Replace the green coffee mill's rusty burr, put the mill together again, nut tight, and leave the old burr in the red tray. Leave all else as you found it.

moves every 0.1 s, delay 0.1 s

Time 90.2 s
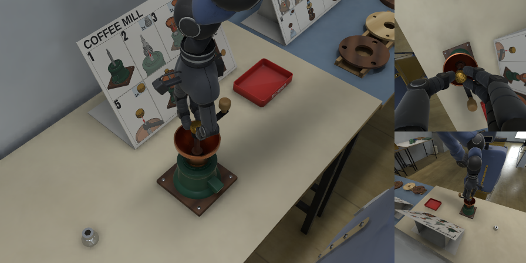C550 R499665394500600500453500588015t500479676i515515678m485517677e590531442

R502495499500469500500e504495495
R502495499500481500500e503497497
R501495499
Ri500483492m500482492
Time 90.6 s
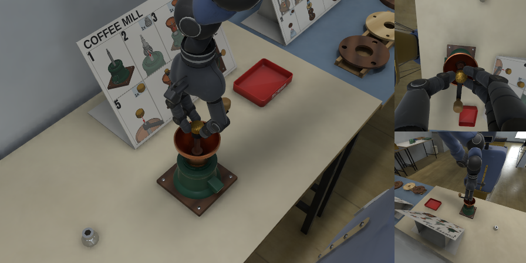C550 R499665394500600500424500565015t500479676i515515678m485517677e591529440

hold
Rt500517493i500487494m500486494
R501497499t500506498i500496498m500495498
R501498500t500499500i500501500m500501500
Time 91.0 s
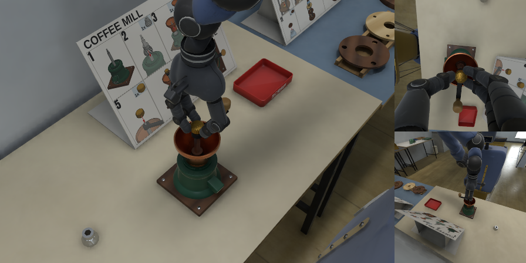C550 R499665394500600500424500565015t500479676i515515678m485517677e591529440

Rt500498500i500502500m500502500
Rt500497500i500503500m500503500
Rt500497500i500504500m500504500
Rt500490500i500515499m500510500
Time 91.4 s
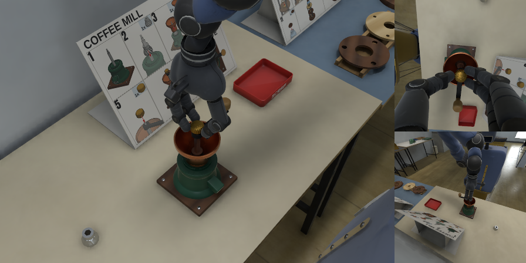C550 R499665394500600500424500565021t500476676i515518679m485520678e591529440

Rt500493500i500515499
Rt500496500i500510499
Ri500502500
hold
